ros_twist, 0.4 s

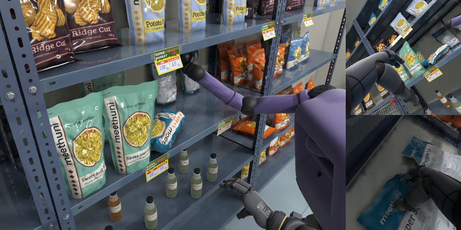R 744 -591 1163, 91 -34 22, -32 -94 -13, 45, tips 17 10 106, 26 70 106, 7 70 106. L 566 218 974, 63 -56 -53, -42 33 -85, 83, tips 17 11 104, 26 -92 107, 7 -92 107. Camera 732 795 1547, 0 -89 -46, -100 0 -1

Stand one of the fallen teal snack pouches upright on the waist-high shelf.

right_twist: {linear: {x: -0.083, y: 0.064, z: -0.003}, angular: {x: 0.00, y: 0.00, z: 0.00}}
right_gripper: {position: 0.045}
right_thumb: {thumb_x: 0.000, thumb_y: 0.000, thumb_z: 0.000}
right_index: {index_x: 0.000, index_y: 0.000, index_z: 0.000}
right_middle: {middle_x: 0.000, middle_y: 0.000, middle_z: 0.000}
left_twist: {linear: {x: 0.000, y: 0.000, z: 0.000}, angular: {x: 0.00, y: 0.00, z: 0.00}}
left_gripper: {position: 0.083}
left_thumb: {thumb_x: 0.000, thumb_y: 0.000, thumb_z: 0.000}
left_index: {index_x: 0.000, index_y: 0.000, index_z: 0.000}
left_middle: {middle_x: 0.000, middle_y: 0.000, middle_z: 0.000}
